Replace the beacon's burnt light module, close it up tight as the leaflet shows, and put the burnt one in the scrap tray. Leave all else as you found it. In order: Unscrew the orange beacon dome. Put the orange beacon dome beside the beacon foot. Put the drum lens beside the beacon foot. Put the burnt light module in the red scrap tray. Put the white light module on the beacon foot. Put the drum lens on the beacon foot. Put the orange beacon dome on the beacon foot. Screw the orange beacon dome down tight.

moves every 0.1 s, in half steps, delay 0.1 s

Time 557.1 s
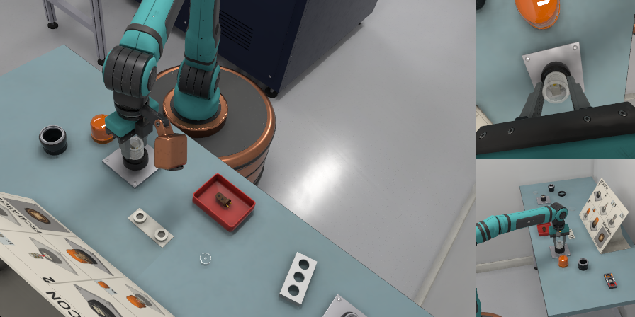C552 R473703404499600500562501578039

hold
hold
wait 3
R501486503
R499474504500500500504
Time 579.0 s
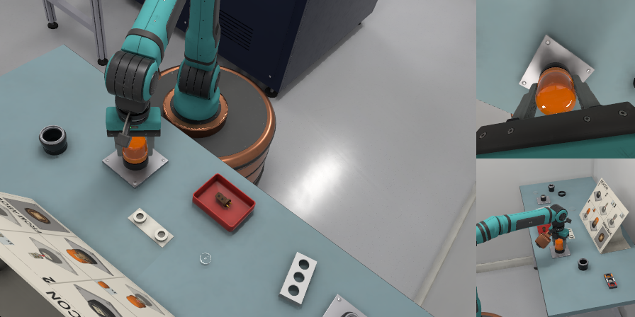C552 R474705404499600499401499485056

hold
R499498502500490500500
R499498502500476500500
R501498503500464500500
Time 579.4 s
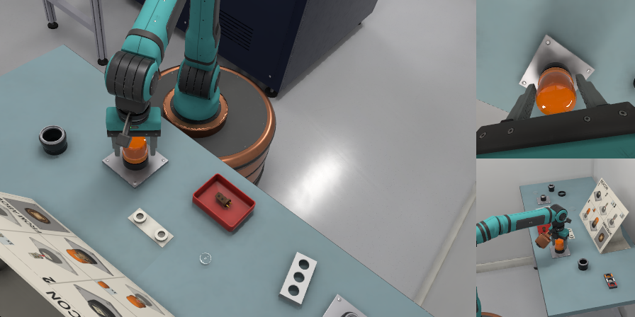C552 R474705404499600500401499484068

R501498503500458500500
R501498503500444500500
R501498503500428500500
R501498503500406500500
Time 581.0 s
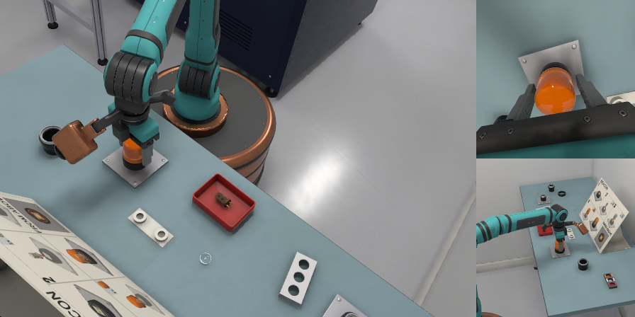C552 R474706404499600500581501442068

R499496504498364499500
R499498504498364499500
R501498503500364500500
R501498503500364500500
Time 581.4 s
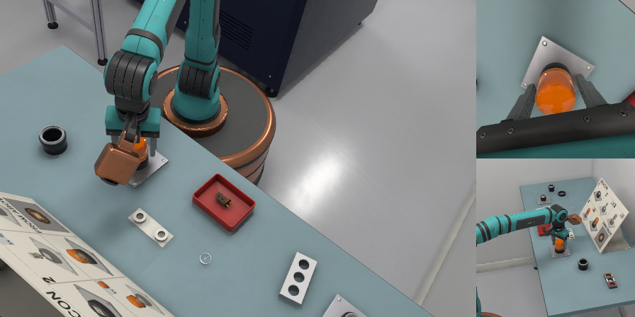C552 R474705404500600500599501516068

R502498501500364500500
R501496503500364500500
R499496502500364500500
R499498502500364500500
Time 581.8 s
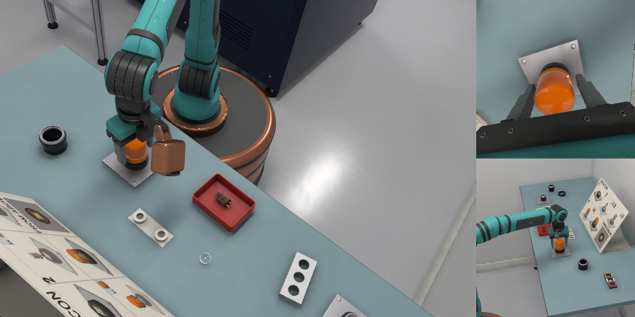C552 R474706404499600499560501580068

R499498502500364500500
R499498502500364500500
R499496502502364501500
R499498502502370501500
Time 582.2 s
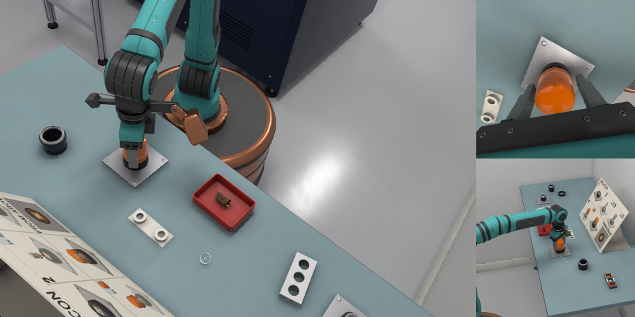C552 R474706404500600499486501599068

R502498501502382501500
R502498501502404501500
R502498501500428500500
R501498503500454500500
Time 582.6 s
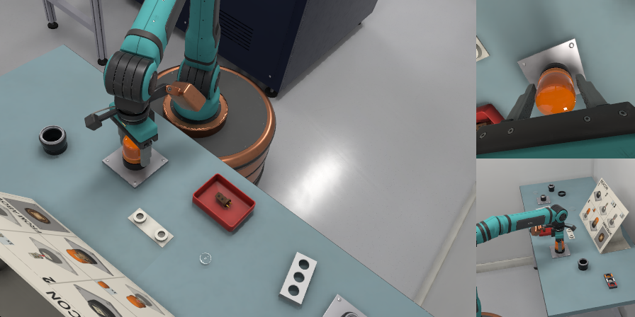C552 R474706404500600499427500568068

R501498503500476500500
hold
R501496503500498500494
hold
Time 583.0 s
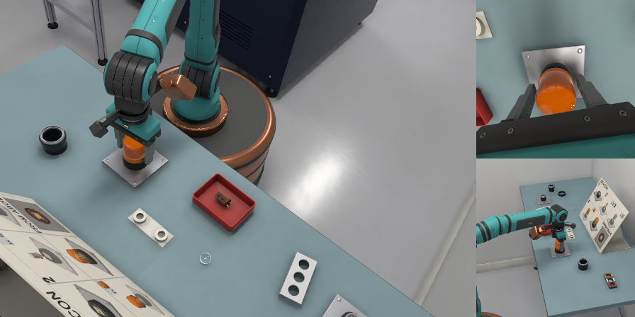C552 R474706404500600499414500551068

R501496503500500500494
hold
R501498503500500500494
hold
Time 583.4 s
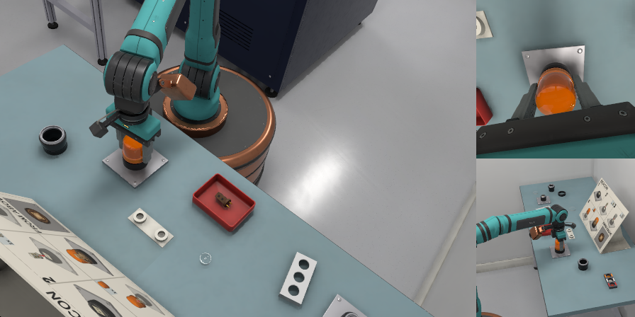C552 R474706404500600499414500551057

R501498503500500500494
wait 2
R501498503500502500500
R501498503500514500500
R501498503500530500500
R501500503500552500500
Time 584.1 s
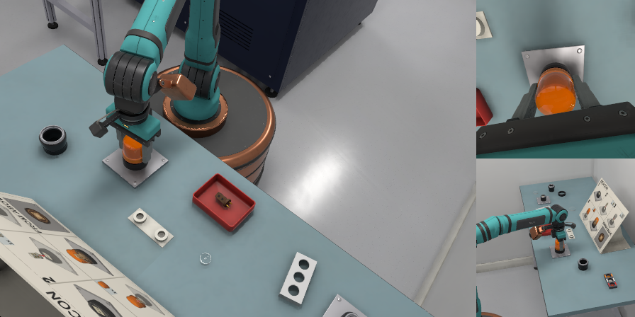C552 R474706404500600500415500553056

R501500503500570500500
R501500503500584500500
R501498503500592500500
R501498503500596500500
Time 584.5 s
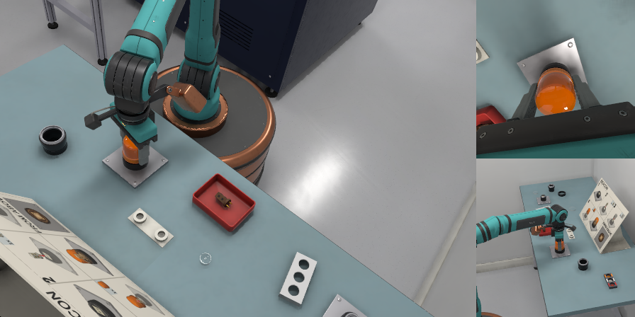C552 R474706404500600500438500579056

R501500503498598499500
R501500503498598499500
R501500503498598499500
R502498501498598499500
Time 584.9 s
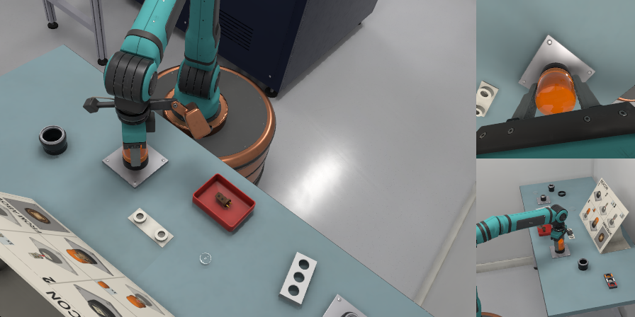C552 R474706404500600500488500599056

R502498501498598499500
R502500501498598499500
R502500501498596499500
R502498501498596499500
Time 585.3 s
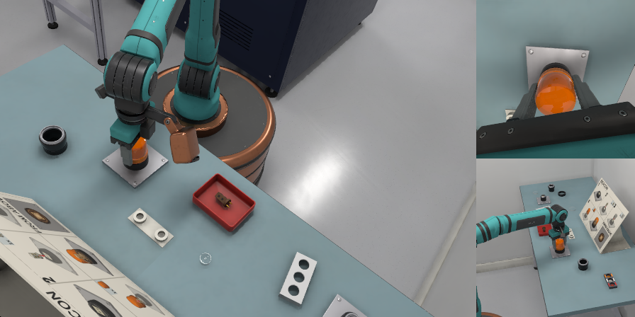C552 R474706404500600500543500590056

R502498501498598499500
R502500501498598499500
R502500501498598499500
R502498501500598500500
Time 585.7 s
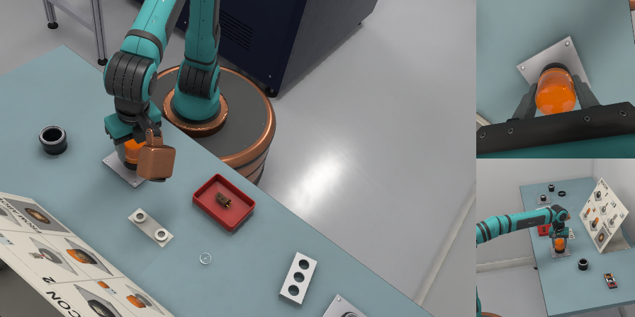C552 R474706404500600500584500554056

R502498501500598500500
R502500501500598500500
R502500501498598499500
R502498501497598501500
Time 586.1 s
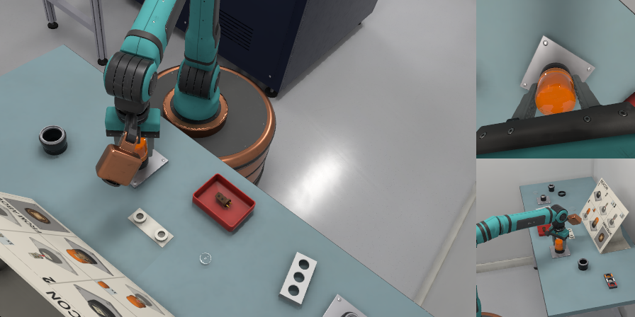C552 R474706404500600500600500501056

R502498501497596501500
R502498501498596499500
R502500501500598500500
R501500503500598500500
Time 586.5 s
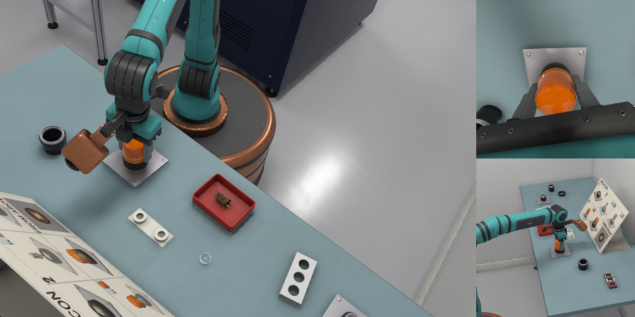C552 R474706404499600500586500449056

R501498503498598499500
R501498503498598499500
R501500503498598499500
R501498503498598499500
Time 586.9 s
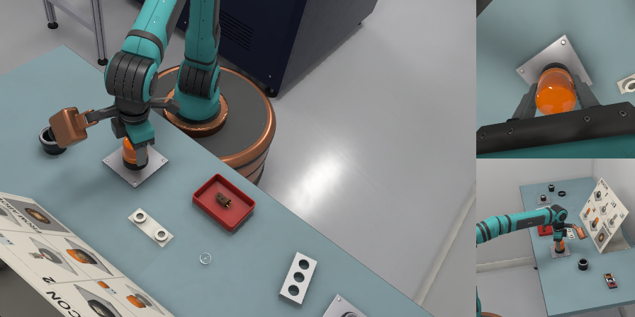C552 R474706404499600500545500411056

R502498501498598499500
R501500503498596499500
R501498503498596499500
R501498503498598499500
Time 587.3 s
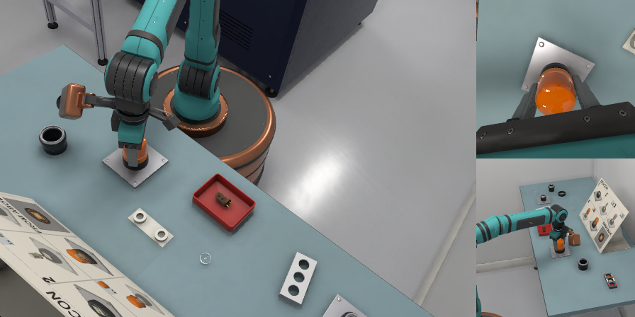C552 R474706404500600500491500400056

R501500503498598499500
R501500503498598499500
R501498503498598499500
R501498503500596500500
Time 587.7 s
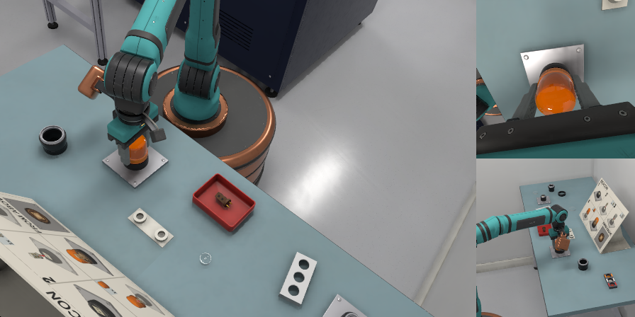C552 R474706404500600500440500420056

R501498503500594500500
R501500503500588500500
R501500503500572500500
R501500503500554500500
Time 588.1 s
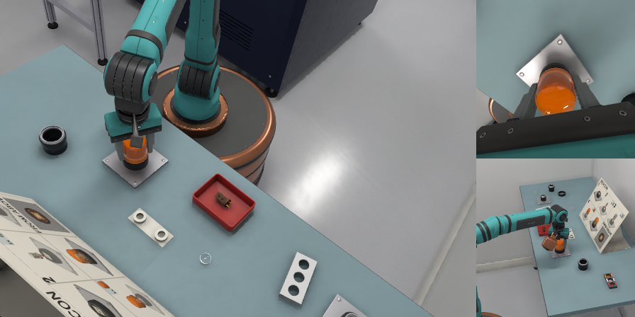C552 R474706404500600500408500462056

R501498503500532500500
hold
hold
hold
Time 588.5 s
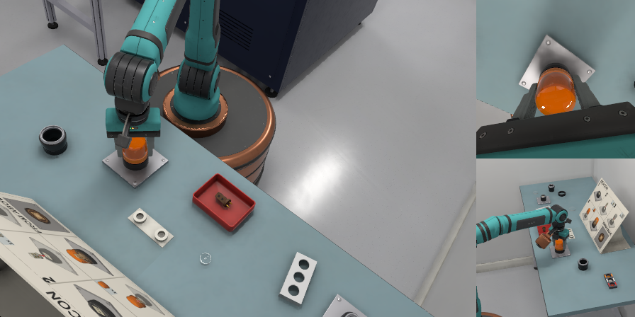C552 R474706404500600500401500485056

hold
R501498503500500500514
R501498503500500500512
hold
hold
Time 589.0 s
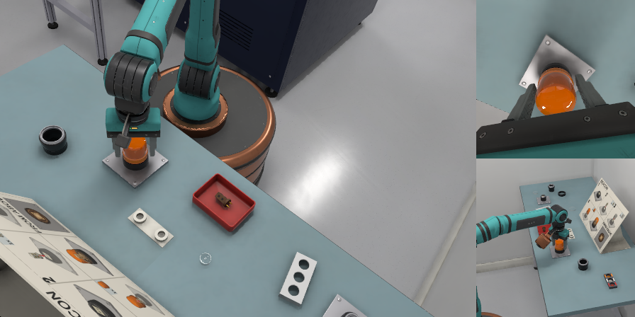C552 R474706404500600500401500486070

R501496503500496500500
R501496503500482500500
R501496503500468500500
R501498503500460500500
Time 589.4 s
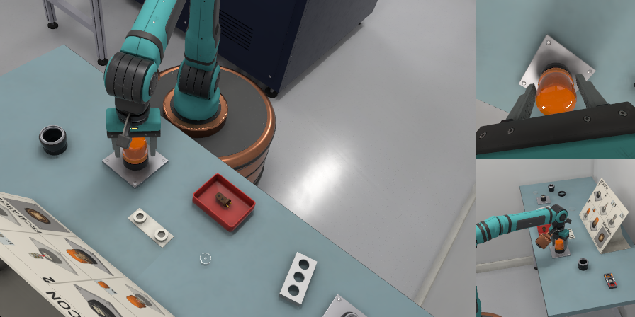C552 R474706404500600500401500483068

R501498503500452500500
R501498503499438502500
R501498503499418502500
R501498503499396502500
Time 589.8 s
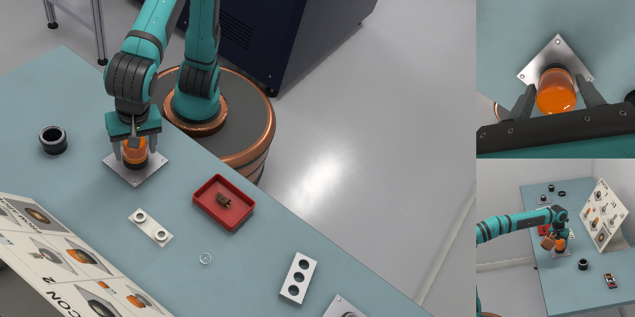C552 R474706404500600500409500458068

R501498503500380500500
R501498503500370500500
R501496503500364500500
R501496503499364502500
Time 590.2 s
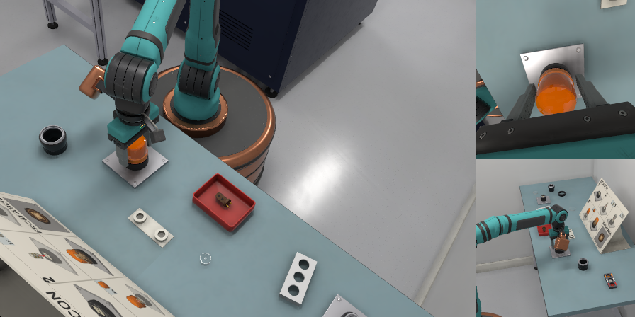C552 R474706404500600500452500412068

R501496503499364502500
R499496504499364502500
R499496504499364502500
R499496504500364500500
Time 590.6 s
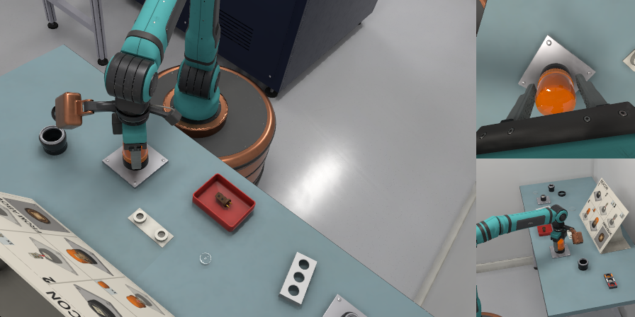C552 R474706404500600500527500404068

R501496503500364500500
R501498503500364500500
R501498503498364499500
R501496503498364499500
